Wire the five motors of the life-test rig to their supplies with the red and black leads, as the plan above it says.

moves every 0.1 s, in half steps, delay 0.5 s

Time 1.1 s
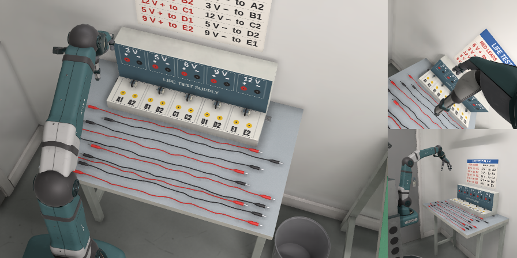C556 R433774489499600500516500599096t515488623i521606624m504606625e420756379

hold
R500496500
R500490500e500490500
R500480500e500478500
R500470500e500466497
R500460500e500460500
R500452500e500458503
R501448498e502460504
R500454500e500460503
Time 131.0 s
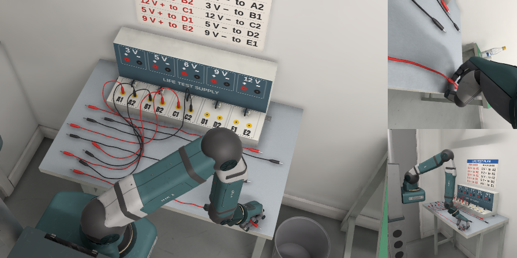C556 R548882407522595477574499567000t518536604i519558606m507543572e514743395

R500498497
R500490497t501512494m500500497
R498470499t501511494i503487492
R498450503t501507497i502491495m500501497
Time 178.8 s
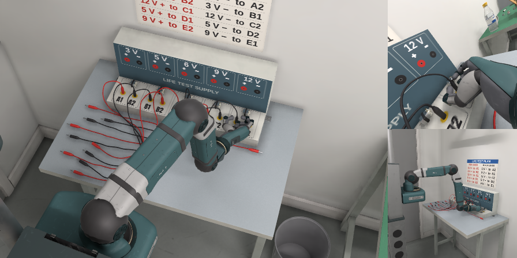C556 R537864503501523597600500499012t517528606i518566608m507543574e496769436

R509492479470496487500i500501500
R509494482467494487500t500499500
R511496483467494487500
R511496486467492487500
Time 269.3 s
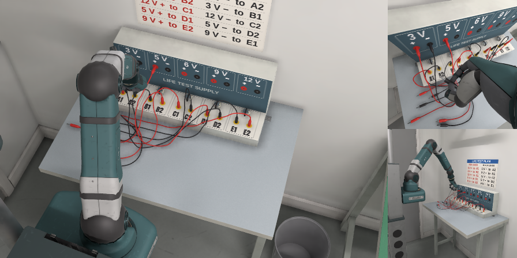C556 R442833509442580516580552531000t518536606i519555608m507545562e446718423

R555512527488532506500
R551530536491528506500t502512494i500488492
R544542541495522504500t502514493i500487491
R531546536496512502500t503514492i501486490
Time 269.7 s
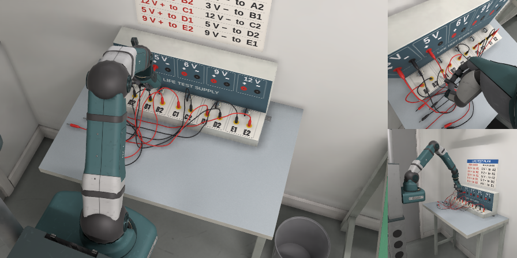C556 R453832513442578525581558505000t518536606i519555608m507545562e451721426

R517542528500506500500
R508530519i503486491
R504518511t502513493i503487492
R502510504500500500500t501509496i502491495
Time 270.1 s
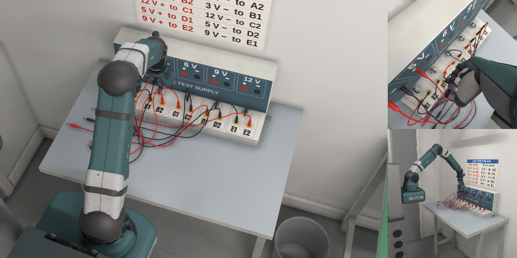C556 R465835520445578532577561481000t517536606i521555608m507545562e456728433

Rt501506497i501494496
hold
hold
hold
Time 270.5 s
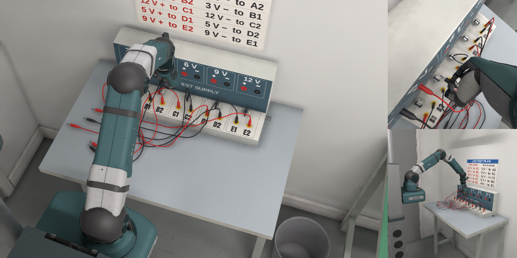C556 R470844526447578534575562476000t518536606i519555608m507545562e459737439

R506500512508500499500
R510502523515498497500
R510502520
R505502514
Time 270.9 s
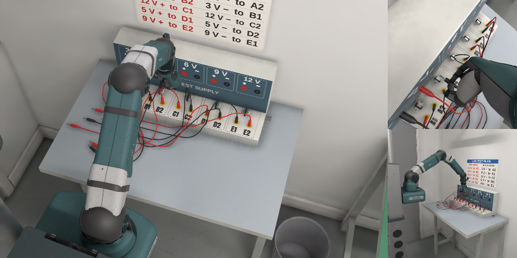C556 R470845527447578534575562476000t518536606i519555608m507545562e459738440

R504500511
R504498508
R502496507
R502496507
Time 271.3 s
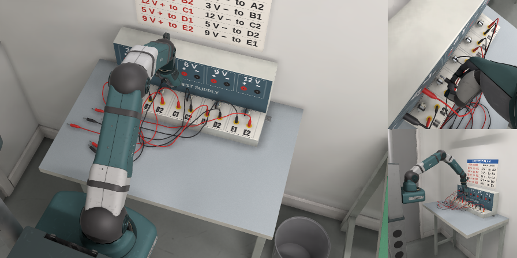C556 R471845529448576538576562480000t518536606i519555608m507545562e459739440

hold
Rt501507497i502492496
Rt501508496i502491495
Rt501510495i502490493
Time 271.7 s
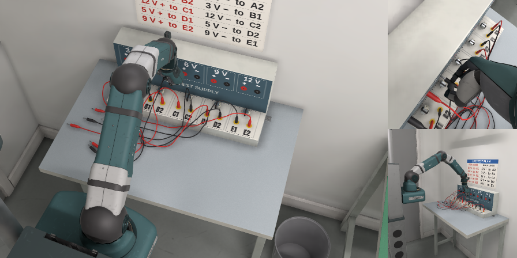C556 R472845532448576538576562481000t518536606i519555608m507545562e460740441

Rt501511494i502488492
Rt502513493i503487491
Rt501509496i502490494
Rt501506498i501493496
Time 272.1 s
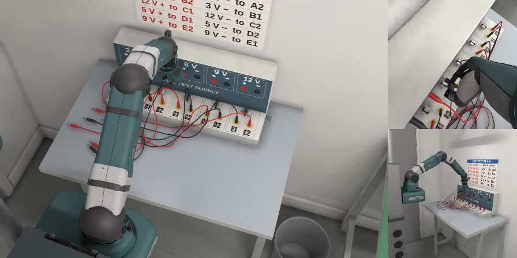C556 R472845533448576539576562481000t518536606i519555608m507545562e460741441

R502500501t501507497
R503502510499504502500i502492495
R503504515495508504500t501506497i501493496
Rt501502499i501498499
R499502502t501499500i500501500
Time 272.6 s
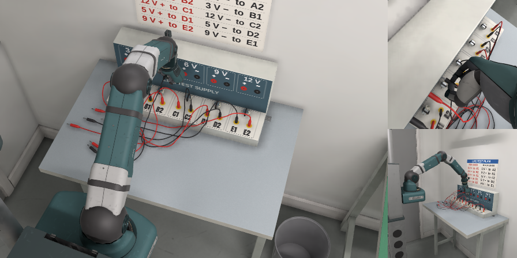C556 R472845533448576539576562481000t518536606i519555608m507545562e460741441

R497500485500500500500t501496501i500503500
R492500471t501495501i499505499
R493500477t500494502i499507500m500499505
R496500489t499504500i500495500m500499512
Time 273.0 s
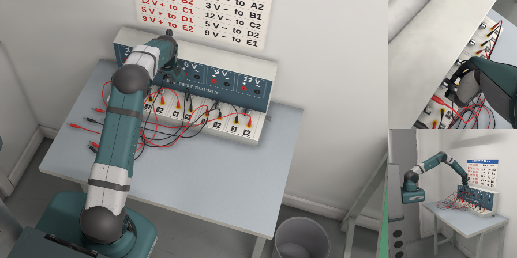C556 R473845534448576539575562477000t517536606i519555608m507545562e460743443

R500500500i500495500
R500500503t500506499i501495500
R500498503t501504499i501495500
R500498503t500502500
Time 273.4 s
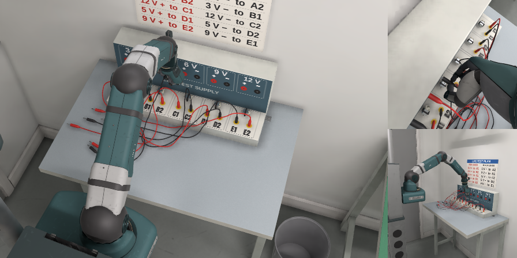C556 R472845531448576539574562476005t518532607i519558608m507545562e460740441

Rt500497499i500499499
R502500504t501504496i501494495m500500498
R501500506t502512492i502489491m500500497
R502500507t502517490i503485490m500500497
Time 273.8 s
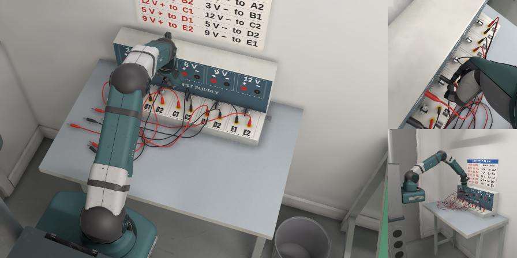C556 R471845530448576539574562476000t517535607i519556608m507544574e459740441

R505500514m500500497
R505500519t503517490i503483489m500500497
R509498522m500500497
R509498522t504517490m500500497
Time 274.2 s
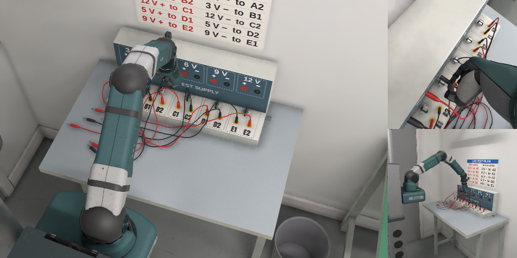C556 R472845531448576539574562476000t517535606i519554608m507544574e459740441

hold
Ri504483488m500500498
Rt505512493i503489492m499500500
R505498514t503501498i500502497m500499503
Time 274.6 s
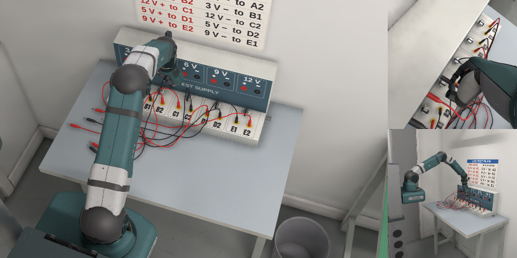C556 R472845532448577538574562476000t516536605i519554608m507544570e460742442

R503498510t503493501i499511500m500498505
R502498504t503493500i498513500
R498500493t502492502i498511501m500499503
R495498486t501495501i500504500m500501503
Rt500498500
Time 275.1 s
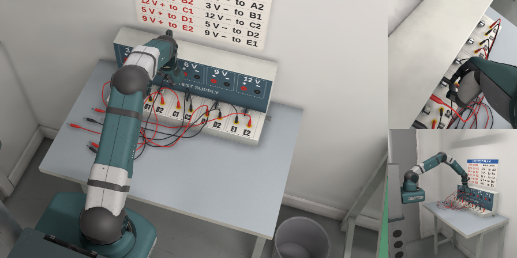C556 R472845533448577538574562476000t514536606i519553608m506544567e460743443

R498502496i500499500
Rt500501500
R501500498t500501500
hold
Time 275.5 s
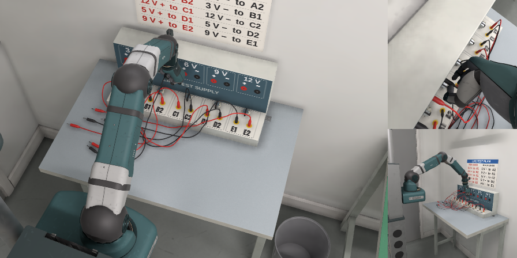C556 R473845533448576539574562476010t517529606i517566608m507542572e460742442

hold
hold
R507484490500502500500t500501500i500498500
R513468480t500504499i501496499m500500498
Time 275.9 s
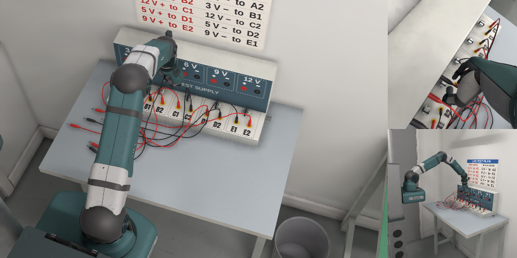C556 R472845532448576539575562476013t518527606i517566608m507543574e460741442

R501454466t500502499i500498499m500501500
R480448454500498500500t500500501i500501500
R451454445501490498500t500499501i500501501
R432466441501482498500m500500501
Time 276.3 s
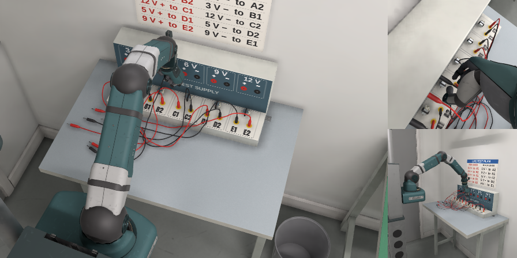C556 R472845532448576539574562476012t518528606i517566608m507543574e460741442

R430484447505474496500
R440500454508468493500
R448512463508466493500
R453516469509466492500
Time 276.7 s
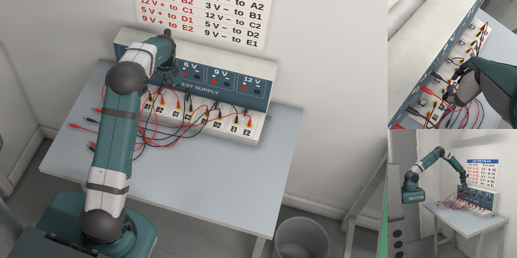C556 R470835524448576539575562477010t518530606i518565607m507544573e459731435

R459520471510466493500
R461520472512466491500
R461518472512466491500
R462518474510468490500
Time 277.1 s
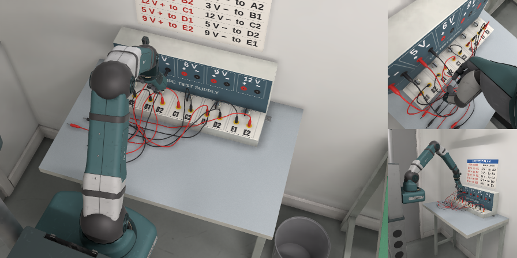C556 R456833512444576532580560496010t518529607i518565608m507544574e452721426

R461520475510468490500
R464520475510468490500
R464520475511468488500
R462518474511468488500
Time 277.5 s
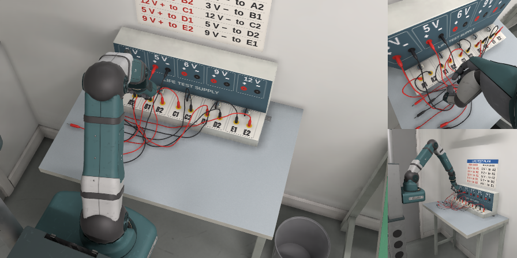C556 R447837506442578523581554521010t518529607i518565608m507544574e449718423

R461518472511468488500
R460518470511468488500
R462518471511468488500
R461518475511468488500
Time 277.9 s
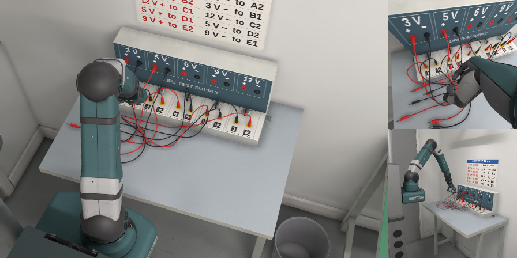C556 R440841500444581515577545545010t518529607i518565608m507544574e446717422

R460520477511468488500
R460518477511470488500
R461518472511470488500
R459518471514468488500
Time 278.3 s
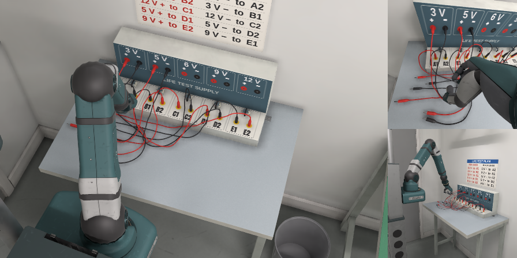C556 R432845494448585509567534566010t518529607i518565608m507544574e443717422

R461520472514468488500
R463526472513470487500
R462538474513470487500
R464552475513472487500
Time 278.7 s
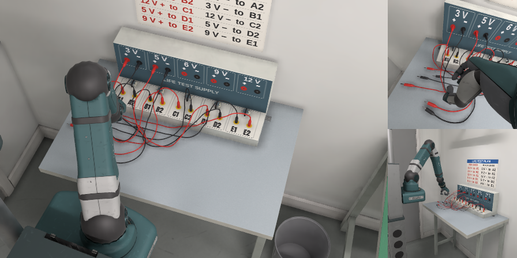C556 R424849489455589505552522583010t518529607i518565608m507544574e439718423

R469566481510476490500
R475574486508484493500
R486570492504492498500
R494558495
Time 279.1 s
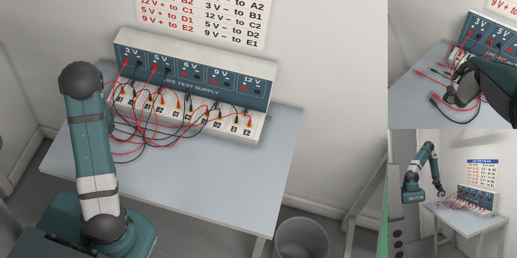C556 R417855483463593504532509594010t518529607i518565608m507544574e435720425

R500538497
R501524498
R501514498
hold
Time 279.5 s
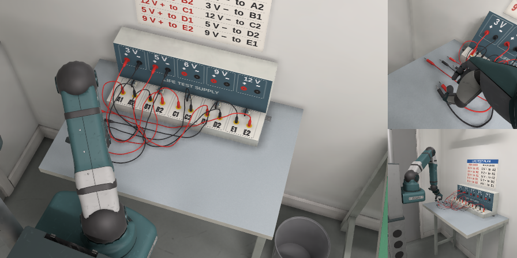C556 R411871479469595505517501599010t518529607i518565608m507544574e428735437

hold
hold
hold
R500488500t499490500i498511499
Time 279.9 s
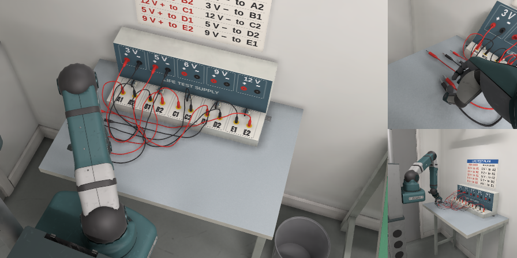C556 R411877479468595505517501599010t518529607i518565608m507544574e427740441

R501476498t497484508i497521511
R501466488496500499500t498478516i497530518
R503462477490500497500t498469515i499531513
R504466465482500497500t500474508
R504476455478500496500
R505484451478498496500t500494499
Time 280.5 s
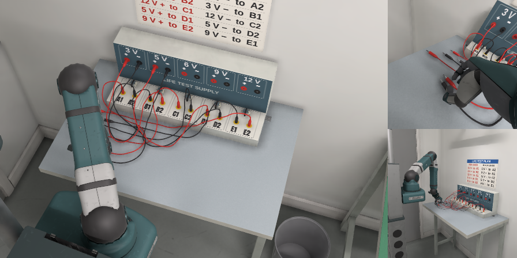C556 R411877479468595505517500598013t517527607i517567608m507544574e427740441

R504494452481498495500
R501512468487498497500
R500528487493500500500
R500532497
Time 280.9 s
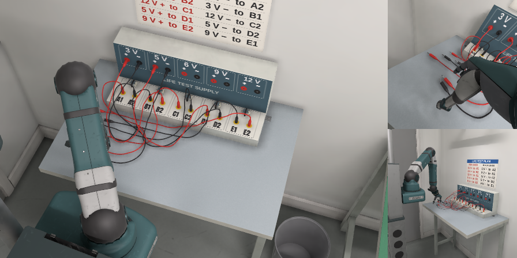C556 R411869474470595498517507598066t515494624i515604624m507544574e428731434

R500524500
R501518498
R500516497
R494510491
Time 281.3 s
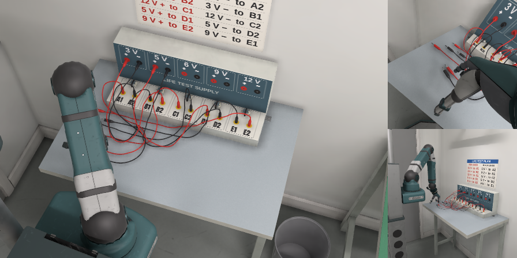C556 R412868464472595486517519597072t515488623i515606624m507544574e428726431

R489506482500500503500
R484502475502502504500
R483500477501502506500
R481500478
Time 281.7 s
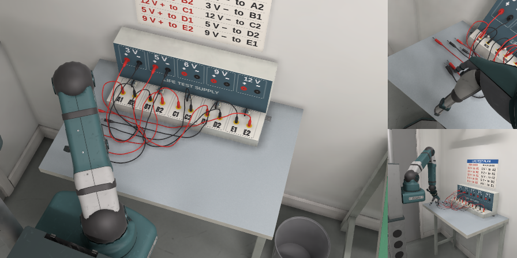C556 R412874464472595484517521596072t515488623i515606624m507544574e427731435

R481500478499500504500
R488496486500500503500
R495490496
R498474499
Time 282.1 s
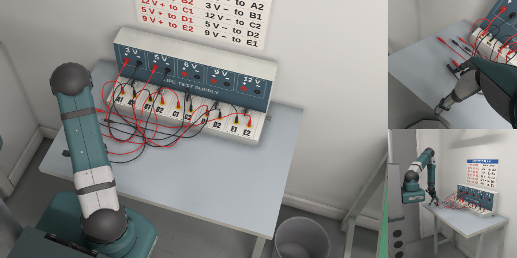C556 R410875461471594485517521596072t515488623i515606623m507544574e425733435

R500458497
R498452499
R499456502
R499474502
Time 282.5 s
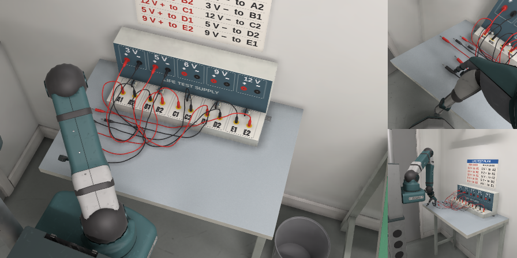C556 R407875457468594485517521596072t515488623i515606623m507544574e422733434

hold
hold
hold
hold
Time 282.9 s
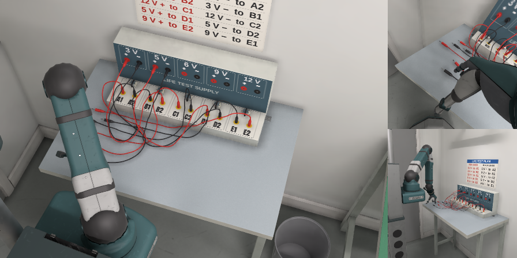C556 R406867457468594486517521596072t515488623i515606623m507544574e424726428

R503494512504500501500t500512501i500484501
R505490529509500502500t500513501i500482498
R511484548514502501500t500512501i500485495
R516484562517502501500t500508501i501486483
R518498572520500500500i501489486
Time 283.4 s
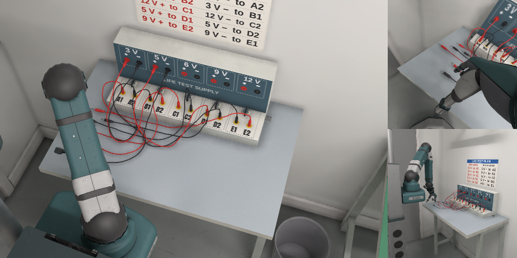C556 R406864457468594485517521596072t515488623i515606623m507544574e425723426

R518520572521500499500t500501497i501490490
R513544552516500499500t500504493i501491497
R509558527508500499500t500509486i501489499
R504556511t501511484i501495500
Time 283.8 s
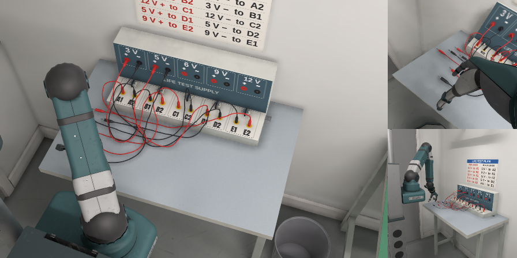C556 R407862463467594491517515597051t515500626i515587622m507544574e427722426

R502546504t501511488i501496500
R502534501502500501500t501510494i500498500
R503522500t501510498
R501512498t500506499
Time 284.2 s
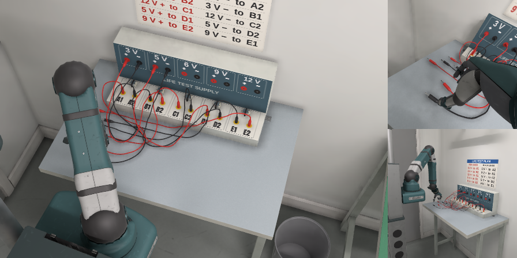C556 R410866477468595504517502598039t515505623i516573608m507544574e429729433

Rt500504498i501493497m500500498
R500500500500500500500t500502500i500499500m499500500
Rt501503500i500501501m500500501
Rt501502500i500500501m500500501
